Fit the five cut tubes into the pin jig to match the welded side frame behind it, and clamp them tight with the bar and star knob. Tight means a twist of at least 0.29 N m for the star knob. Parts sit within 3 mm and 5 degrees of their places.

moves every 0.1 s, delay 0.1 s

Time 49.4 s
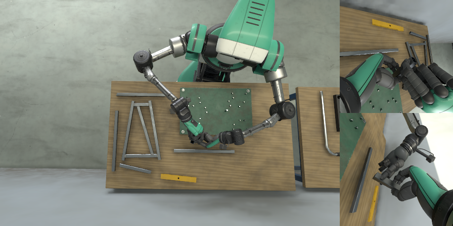C583 R531744248490572431591479464014t515533624i523562625m506562625r490543555l478542551e465737351 L538754252422540548514436576014t515468623i523439625m506439625r490460561l479461555e653744285

Rt500507498i500496499m500496499 Lt504470487i498517494m500515493l500500498
Rt500499500i500501500m500501500 Lt504472488i498516494m499514493r500499497l500499498
Rt500499500i500501500 Lt503473489m498513494l500499498
Rt500499500i500502500m500502500 Lt503475489i497515494m499512494
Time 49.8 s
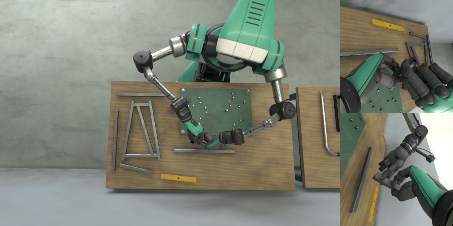C583 R531744248490572431591479464018t515531624i523564625m506564625r490543555l478542551e465737351 L538754252422540548514436576014t515468624i524439625m505439625r490459557l479460553e653744285

Rt500499500i500502500m500502500 Lt503476491i497514495r499499499l500499499
Rt500493500i500506500m500506500r500499502l500499501 Lm500511495l500499499
Rt500487500i500511500m500510500 Lm499512495r500499499
Rt500490500i500508500m500508500r500499505l501498505 Lt503475490r500498499l500499499
Rr500499504l501499504
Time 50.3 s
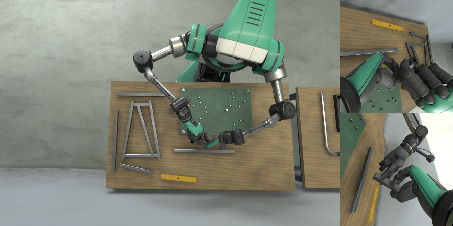C583 R531744248490572431591479465030t515525624i524570625m506570625r490542557l478541551e465737351 L538754252422540549514436576015t515469624i523439625m506439625r490459556l478459551e653744285

Rr500499507l501499506
Rl500499504 Lt503474489i498515494m500512494
R500498502r500499504l500499504
R501491509r500500502l500500502
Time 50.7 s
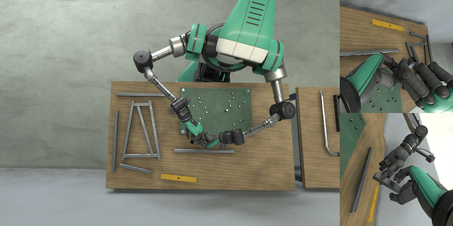C583 R531744248490572431591479465040t515519624i524574625m506574625r490541564l479539557e465737351 L538754252422540549514436576014t515468623i523439625m505439625r490457556l478458551e653744285

R503481518 L500499501
R504473526 Lt503473489i497516494m500513494
R505470529e496487513
R504474525
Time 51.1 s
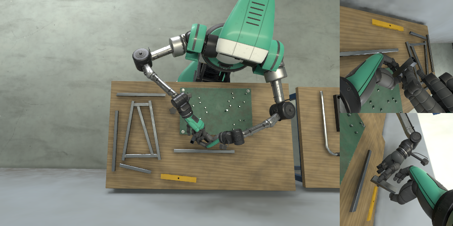C583 R532738254490572431591479465040t515519624i524574625m506574625r490540566l479539559e464736353 L538754252422540549514436576014t515468623i523439625m506439625r490457556l478458551e653744285

R503480518
R501490510
hold
hold
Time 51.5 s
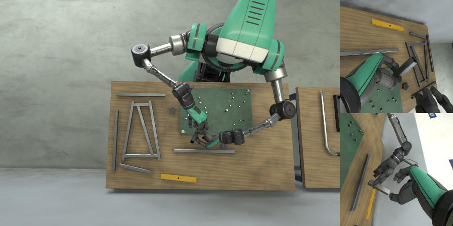C583 R533730262490572431591479464040t515519624i524574625m506574625r490540566l479539559e463732357 L538754252422540549514436576014t515468623i523439625m507440625r490457556l478458551e653744285

hold
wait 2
R488505501503501497500 L510501497498500497500
R475510501505503493500 L520503493495500492500
R459516502508506489500 L531505489493501488500
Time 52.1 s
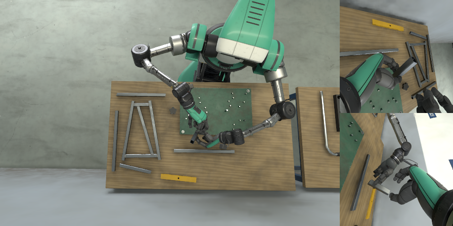C583 R532730262490573432591478464040t515519624i524574625m506574625r490540566l479539559e462732358 L540754252423542548513437576014t515468623i523439625m507440625r490457556l478458551e653744285

R451519503510507487500 L537506488492501485500t502474489i499515494m498512494
R445522503511507486500 L542508487491501483500e517485504
R445522503511507485500 L544508486491502482500e517484505
R444524503511508485500 L544508485491502482500
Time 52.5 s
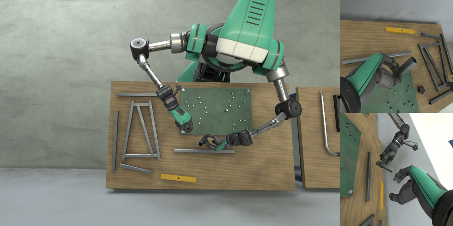C583 R511740264500583444581468452040t515519624i524574625m506574625r490540566l479539559e459738372 L557758246435563543501445583014t515469623i525440625m505439625r490457556l478458551e661738287

R444523503511508486500 L544508485491501482500
R444524503512507486500 L543509486490501482500t503473489m500513494
R444523503512507486500 L543508486490501482500
R447523503511507486500 L543509486491502482500
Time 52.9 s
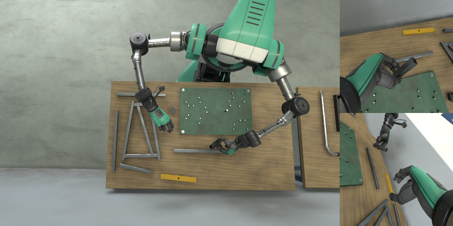C583 R492748265511589455570461440040t515519624i524574625m506574625r490540566l479539559e458739377 L573762240452580536491455589014t514469623i525440625m505439625r490457556l478458551e665735288

R452521503509507488500 L543509486491502482500e514491507
R463517503507505491500 L543509486490501482500
R474511502506503494500 L543509487490501482500
R487505501503502496500 L543510487491501482500
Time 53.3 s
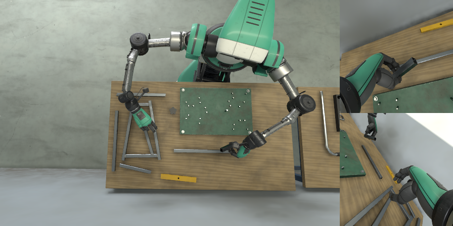C583 R473756267523591465557459429040t515519624i524574625m506574625r490540566l479539559e458741378 L591766234474593525484470594014t514469623i525440625m505439625r490457556l478458551e671732291

R495502500501501499500e500497501 L543510486491501482500
L543510486490501482500
L542510487490502482500
R500500501 L542513487491501483500
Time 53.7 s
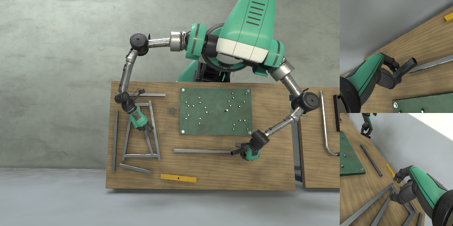C583 R470758267526591468555459427040t515519624i524574625m506574625r490540566l479539559e458740377 L612771228502599511479490597014t514469623i525440625m505439625r490457556l478458551e678732295

L539516487492501484500e513502508
L531525490493501487500e510504506
L520531494495501491500
L510531497t504473489
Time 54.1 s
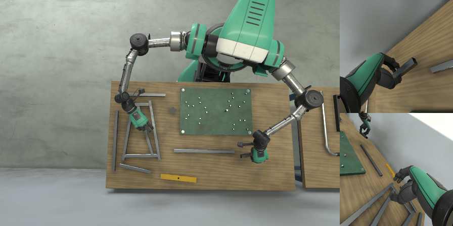C583 R470758267526591468555459427040t515519624i524574625m506574625r490540566l479539559e458741377 L627779223522597501480504598014t514469623i525440625m505439625r490457556l478458551e682734297

L504524499
L501513500
L500505501
hold
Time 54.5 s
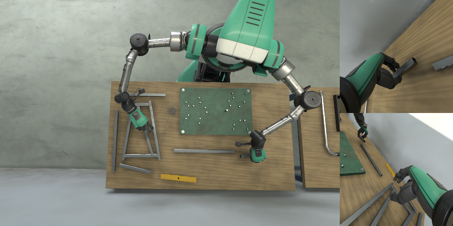C583 R470758267525591468555459427040t515519624i524574625m506574625r490540566l479539559e458741377 L629788222524597500481505598014t515469623i525440625m505440625r490457556l478458551e682737297

hold
hold
L500505500500499499500
L499510500500498499500
L499514500500497498500
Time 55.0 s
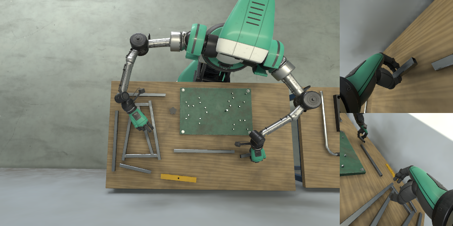C583 R470758267525591468555459427040t515519624i524574625m506574625r490540566l479539559e458741377 L629789222525597500480505598014t515469623i525440625m505440625r490457556l478458551e682737297

L500513500500497499500
L500513500500497499500
L500511500500497499500
L500507500t505473489i496515494m500512494
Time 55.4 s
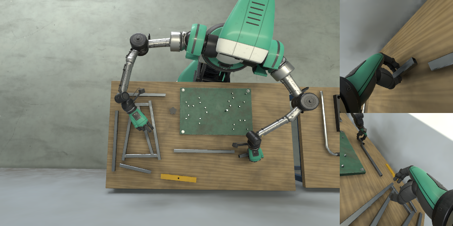C583 R470758267525591468555459427040t515519624i524574625m506574625r490540566l479539559e458741377 L629794222527596501476505597014t515469623i525440625m505440625r490457556l478458551e680739296

L500502500
hold
Lt504472488
hold
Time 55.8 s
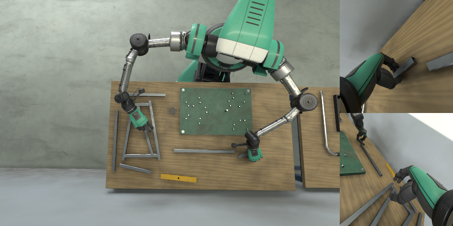C583 R470758267525591468555459427040t515519624i524574625m506574625r490540566l479539559e458741377 L629795222527596501475506597014t515469624i523440625m506440624r490457556l478458551e679740295

Lt502485495i499508497m500506497
Lt500501500i500501500m500501500
Li500499500m500499500
Lt500501500i500498500m500498500
Lt500501500i500497500m500497500
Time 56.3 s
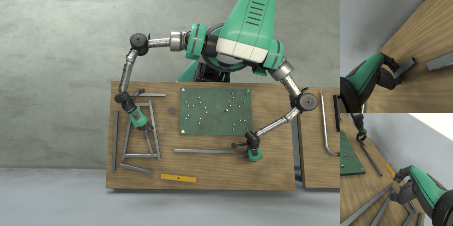C583 R470758267526591468555459427040t515519624i524574625m506574625r490540566l479539559e458741377 L629795222527596501475506597018t515472624i523439625m506439625r490457556l478458551e679740295

Li500496500m500497500
Lt500508500i500489500m500491500r500501504l500502503
Lt500509500i500488500l500501503
Lt500510501i500491501m500493501r500502507l501502506
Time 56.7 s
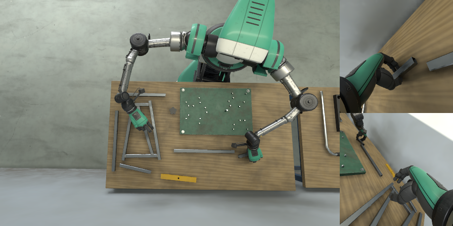C583 R470758267525591468555459427040t515519624i524574625m506574625r490540566l479539559e458741377 L629795222527596501475506597031t515476624i523429625m506431625r490458559l478459553e679740295

Lt500508501i500498501r500500504l501500504
L500494501r500499503l500500503
L500482501r500500502l500500502e501491501
L500473500t501500500e499488500
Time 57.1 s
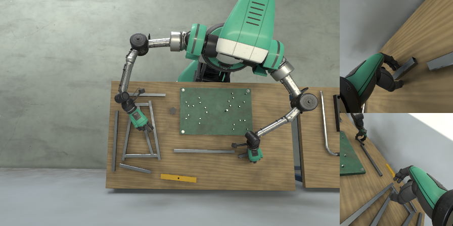C583 R470758267525591468555459427040t515519624i524574625m506574625r490540566l479539559e458741377 L629793222527596502475505597041t515483625i523427626m506428625r490458563l478460557e680739295

L500472500t500496500e500488501
L499480501r500501501l500500501
L500489500r500501501
Lr500501501
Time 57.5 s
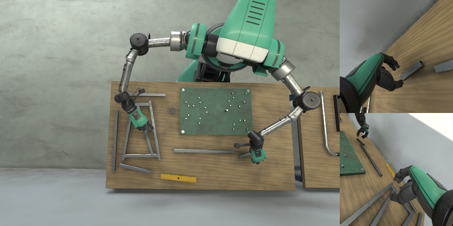C583 R470758267525591468555459427040t515519624i524574625m506574625r490540566l479539559e458740377 L629785222527596501475506597037t515480624i523427626m506428625r490459564l478460558e680735296

Lt500499500r500500501l501501501
Lr500500501
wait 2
L499500500499500503500
L499500500498500507500
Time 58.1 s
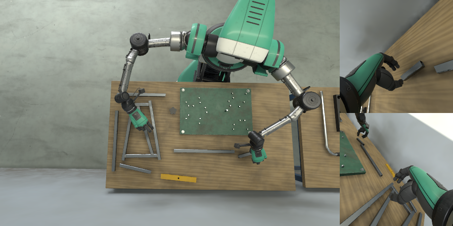C583 R470758267525591468555459427040t515519624i524574625m506574625r490540566l479539559e458740377 L629784222527596501475506597036t515479625i523427626m506428625r490460566l479461560e680735296

L499499501497500512500
L498499501497501515500
L498498501496501516500
L498499501496500517500
